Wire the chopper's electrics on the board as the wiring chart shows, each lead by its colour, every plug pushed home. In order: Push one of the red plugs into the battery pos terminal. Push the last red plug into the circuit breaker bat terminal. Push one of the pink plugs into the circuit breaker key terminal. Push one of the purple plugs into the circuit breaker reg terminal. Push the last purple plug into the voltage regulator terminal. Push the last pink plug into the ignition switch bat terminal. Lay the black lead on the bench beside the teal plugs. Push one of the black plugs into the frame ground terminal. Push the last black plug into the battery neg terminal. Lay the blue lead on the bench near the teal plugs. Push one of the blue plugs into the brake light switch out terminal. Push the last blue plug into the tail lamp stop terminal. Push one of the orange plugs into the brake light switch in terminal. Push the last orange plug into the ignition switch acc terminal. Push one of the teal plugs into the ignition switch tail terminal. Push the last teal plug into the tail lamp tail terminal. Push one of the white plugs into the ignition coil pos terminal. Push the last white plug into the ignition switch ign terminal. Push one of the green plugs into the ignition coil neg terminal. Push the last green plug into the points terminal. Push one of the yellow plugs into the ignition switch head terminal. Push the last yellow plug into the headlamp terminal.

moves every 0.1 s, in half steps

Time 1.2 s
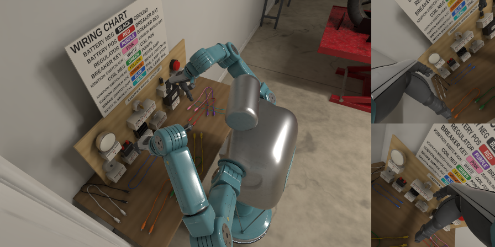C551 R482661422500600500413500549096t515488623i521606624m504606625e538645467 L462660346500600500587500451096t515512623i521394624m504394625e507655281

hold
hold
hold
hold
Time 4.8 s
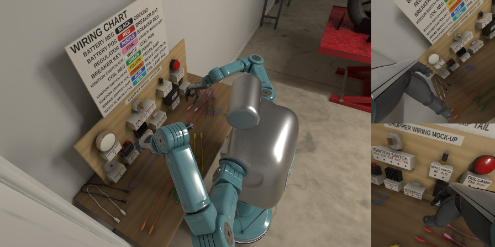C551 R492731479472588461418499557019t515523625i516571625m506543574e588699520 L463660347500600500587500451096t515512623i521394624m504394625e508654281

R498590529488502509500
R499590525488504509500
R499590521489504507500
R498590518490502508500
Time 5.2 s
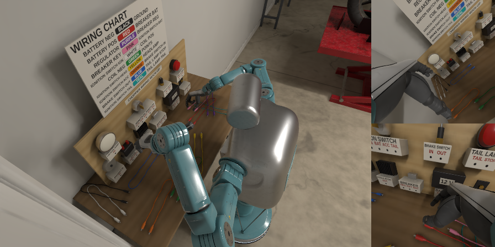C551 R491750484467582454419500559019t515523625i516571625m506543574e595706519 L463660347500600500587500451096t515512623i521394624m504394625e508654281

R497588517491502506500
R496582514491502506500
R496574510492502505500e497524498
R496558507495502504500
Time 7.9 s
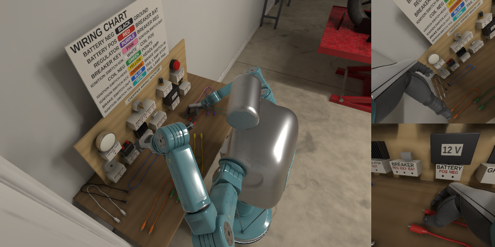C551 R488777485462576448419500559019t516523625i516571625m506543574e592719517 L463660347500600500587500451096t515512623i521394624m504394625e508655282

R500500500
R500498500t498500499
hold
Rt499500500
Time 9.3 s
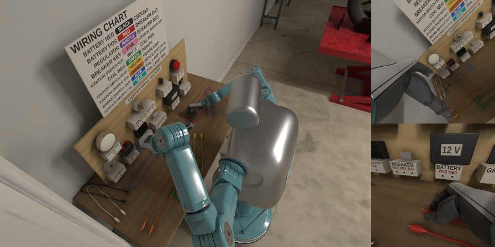C551 R488777485462576448419500559006t515532624i515564625m506543574e592719517 L463660347500600500587500451096t515512623i521394624m504394625e508655282

Rt500504500
Rt500505500i501496500
Rt500505500i501496500
Rt499500500i500498500
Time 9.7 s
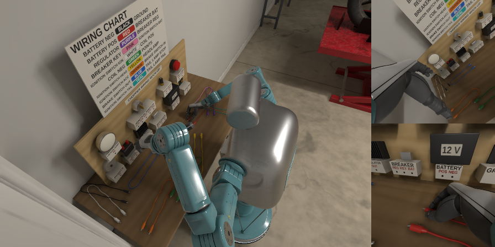C551 R488777485462576448419500559000t515537625i516561626m506543574e592719517 L463660347500600500587500451096t515512623i521394624m504394625e508655282

R500502500t501511496i501490497m500500499
Rt502523490i503478491m500500497
Rt504534482i506469483
R500504500t504535480i507466480m500500497
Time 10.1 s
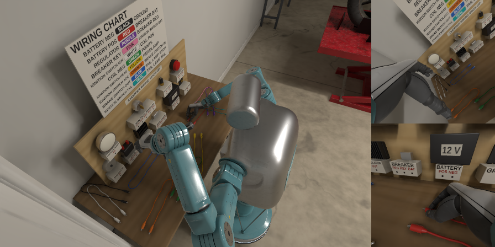C551 R488777485462576448419500559000t516540624i516558625m506543571e592719517 L463660347500600500587500451096t515512623i521394624m504394625e508655282

Rm500500497
Rt504534481m500500497
R500502500i507466481m500500497
Rm500500497
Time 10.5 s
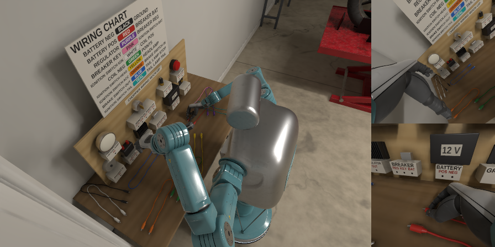C551 R488777485462576448419500559000t516540623i516558625m506544568e592719517 L463660347500600500587500451096t515512623i521394624m504394625e508655282

hold
R500504500m500500497
hold
hold
Rm500501498
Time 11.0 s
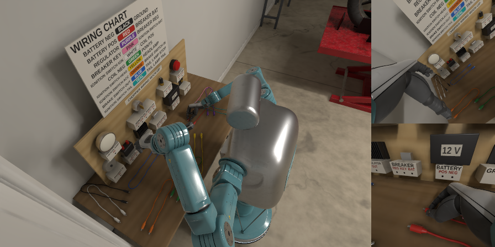C551 R488777485462576448419500559000t516540623i516558625m507544564e592719517 L463660347500600500587500451096t515512623i521394624m504394625e508655282

R500500500
R499498502
R499494502
R502494501t504532482
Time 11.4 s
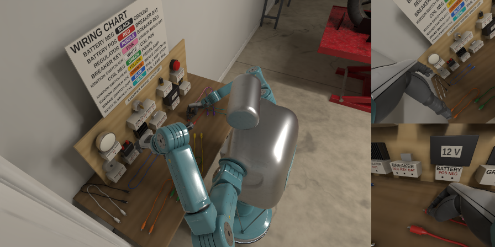C551 R488776485462576448419500559000t517544622i516554624m507545563e592719517 L463660347500600500587500451096t515512623i521394624m504394625e508655282

R502488501t503529484i506472484
R501482498t502522489i505478489m500501499
R499480497t501515494i503484493m500501498
R498480499t500512495i502487494m500501499
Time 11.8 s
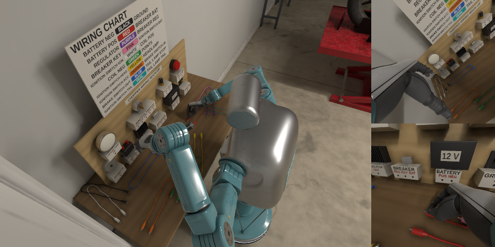C551 R488772485462576448419500559000t517545622i516554624m507546561e593717518 L463660347500600500587500451096t515512623i521394624m504394625e508655282

R499484502t500512495i502487495
R502488501t501516493i503483493m500500501
R500500500t499499502i500500502m500498513
Ri500499501
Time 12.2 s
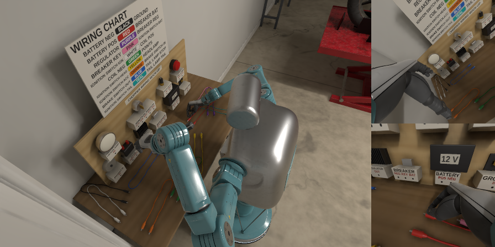C551 R488771485462576448419500559000t516543624i516555626m507544569e593716518 L463660347500600500587500451096t515512623i521394624m504394625e508655282

Rt499499501i500497500
Rt500506498i501493498
Rt501515494i503484494m500500498
Rt502522490i504478490m500500497
R500502500t502516493i503484492
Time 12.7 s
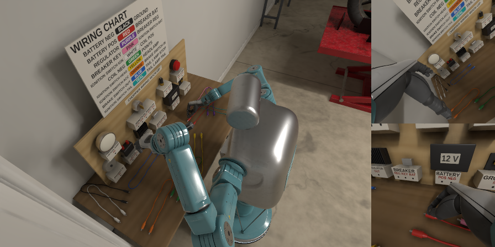C551 R488771485462576448419500559000t515544624i517553626m507544572e593716518 L463660347500600500587500451096t515512623i521394624m504394625e508655282

R500502500501500498500t500500498i500498497m500500501
R500504500501502494500t500486501i498510500m500500503
R498506499501502491500t500483501i498513501
R497508501501502491500
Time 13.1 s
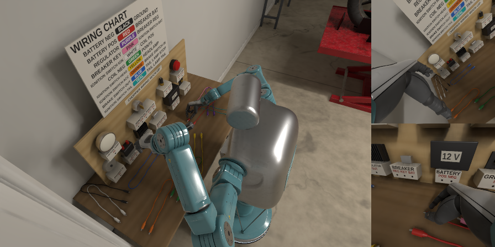C551 R488772485465578449420503560008t515531624i516563625m507544574e592716518 L463660347500600500587500451096t515512623i521394624m504394625e508655282

R497510501501502491500
R500510500501502491500
R500508500503500492500
R500506500503500492500
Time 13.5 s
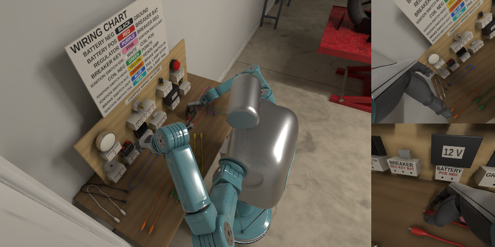C551 R488774485469581450421507561013t515527624i515566626m507544574e589716518 L463660347500600500587500451096t515512623i521394624m504394625e508655282

R500504500501502494500
R500502500
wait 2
R500502500
R500506500
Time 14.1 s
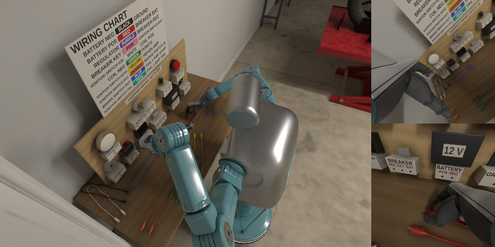C551 R488775485470582451421508561013t515527625i515566626m507544574e588716518 L463660347500600500587500451096t515512623i521394624m504394625e508655282

R500508500
R500508500
R500508500
R498510499
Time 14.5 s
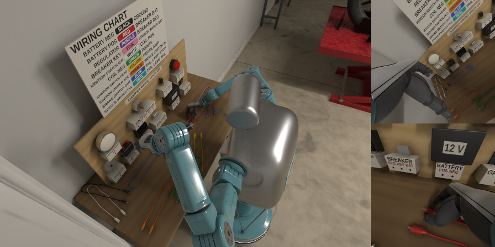C551 R488776485470582451421509561013t515527625i515566626m507544574e588717518 L463660347500600500587500451096t515512623i521394624m504394625e508655282

R498510499
R500510500
R500500500
Ri499502500
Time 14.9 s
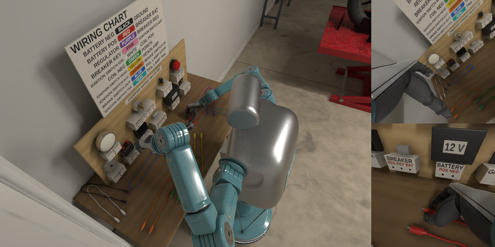C551 R487777485470582451421508561013t515527625i516565626m507544574e588718518 L463660347500600500587500451096t515512623i521394624m504394625e508655282

Ri499502500
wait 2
Ri500502500
R502500501t500502500i500499500
R502500501501500503500t500509498i501492498m500500499
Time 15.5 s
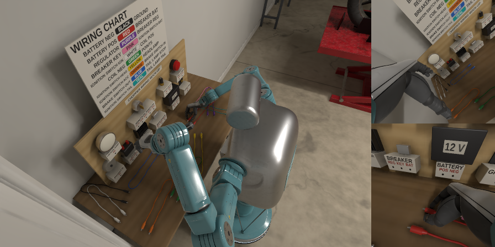C551 R488777485470582451421508561012t515528624i515566625m507544574e588718518 L463660347500600500587500451096t515512623i521394624m504394625e508655282

R502500501502500504500t502520494i503481494m500500497
R500500500502500504500t503530488i505472488
R500502500502500504500t502522491i503480491m500500497
Rt501511496i502489496m500500497
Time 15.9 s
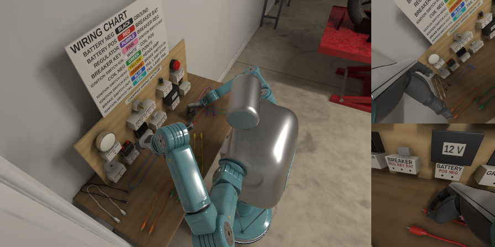C551 R487776485467581452421505561000t517542621i521553622m507544571e589718518 L463660347500600500587500451096t515512623i521394624m504394625e508655282

R500506500t499506498i499494498m500500497
Rt499502499i496498499m500500497
Rt500499500i498501500m500500497
R503506499t499496501i498503501m500500497
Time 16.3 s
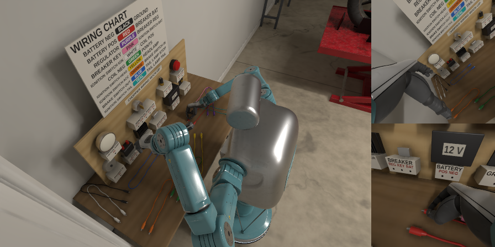C551 R487776485467581452421504561000t517540621i517554622m507544567e589718518 L463660347500600500587500451096t515512623i521394624m504394625e508655282

Rt499495502i499505502m500500497
Ri499504502
Rm500500501
Rt499498501i499502501m500500503
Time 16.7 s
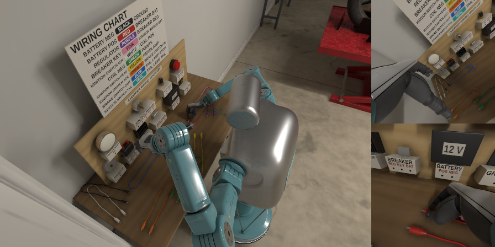C551 R488776485468582452421505561001t516536623i516559625m507544565e589718518 L463660347500600500587500451096t515512623i521394624m504394625e508655282

Rt499494502i499505501m499500509
R500500500t499493502
Rt500496500
Rt500499500m500500502
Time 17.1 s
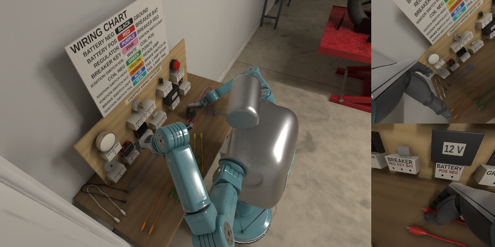C551 R488777485468582452421505561009t515530625i515563626m506544573e589718518 L463660347500600500587500451096t515512623i521394624m504394625e508655282

hold
hold
Rt500502500i500499500
Rt500506500i501494500
Rt500506500
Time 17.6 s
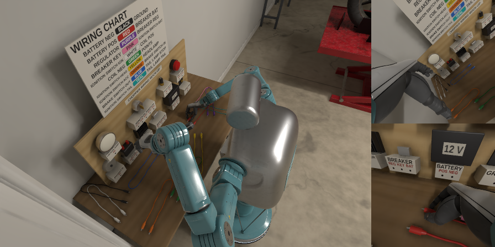C551 R488776485468582452421505561006t515532625i516562626m506544574e589718518 L463660347500600500587500451096t515512623i521394624m504394625e508655282

Rt500506500i501494500
Rt500506500i501494500
R500502500t500504499i500496499
Rt500508497i501491497m500500498
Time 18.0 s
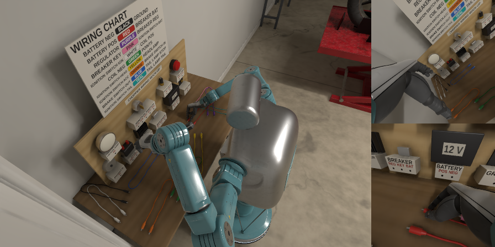C551 R488776485468582452421505561000t515536625i516557627m506544574e589718518 L463660347500600500587500451096t515512623i521394624m504394625e508655282

R500504500t501513494i502487494m500500497
R500504500t501514495m500500497
R500504500t501515495i502487495m500500497
Rm500500497
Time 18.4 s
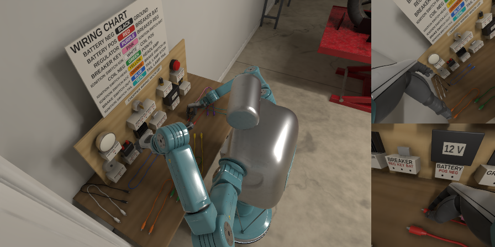C551 R487777485468582452421505561000t515536624i516555625m506544571e589718518 L463660347500600500587500451096t515512623i521394624m504394625e508655282

Rm500500497
Rm500500497
hold
Rm500500497
hold
Rm500500497
